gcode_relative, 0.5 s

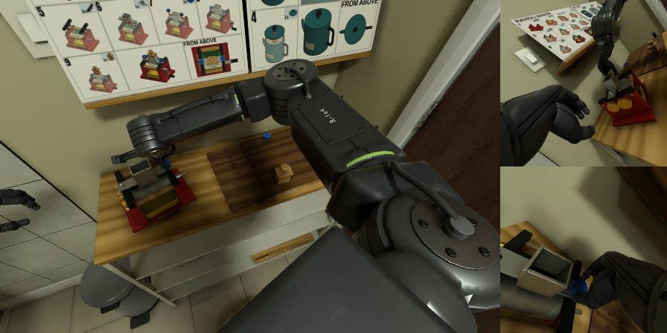R 592 -106 138, 0 0 -100, 95 -31 0, 11, tips 9 23 105, 14 55 105, 5 38 53, -8 36 47, -18 35 42. L 568 184 199, 23 -39 -89, -45 77 -46, 20, tips 12 -23 104, 18 -56 105, 3 -55 105, -10 -56 102, -23 -58 92. Base. Head -38 50. Camera 114 -46 608, 51 -40 -76, -62 -79 0

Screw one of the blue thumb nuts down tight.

T1 G91 G1 X-0.5 Y0.3 Z0.0 A0.1 B0.1 C-11.3 S0.0
T1 M100 (thumb) 1.2 0.4 -0.4
T2 G91 G1 X0.0 Y0.0 Z0.0 A0.0 B0.0 C0.0 S20.1
